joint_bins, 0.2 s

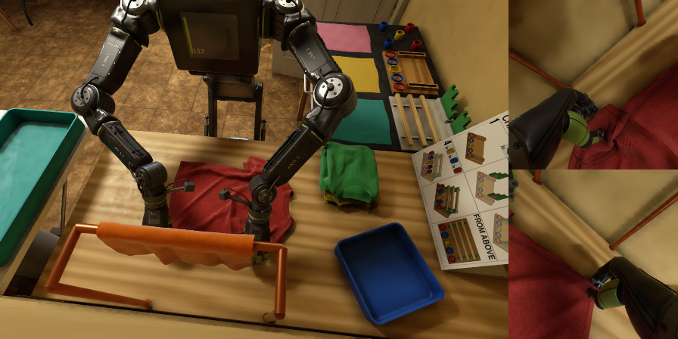R joints 64 24 -83 75 36 -57 60, 607 -90 15, 1 1 -100, 100 7 1, 0, tips 15 43 123, 19 58 126, 3 56 125, -12 51 122, -28 53 110. L joints 88 27 -122 74 56 -35 71, 624 167 22, 0 0 -100, -100 7 0, 35, tips 15 -23 124, 21 -72 125, 4 -73 125, -13 -71 121, -27 -73 110. Torso joints 438. Base. Camera 820 196 812, -51 -5 -86, -9 100 0

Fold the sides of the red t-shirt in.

128 128 128 128 128 128 128 0 128 128 128 128 128 128 128 128 128 128 128 128 128 128 128 128 128 128 128 128 128 128 76 128 127 128 128 129 128 128 129 128 128 130 128 128 129 128 128 128 128 128
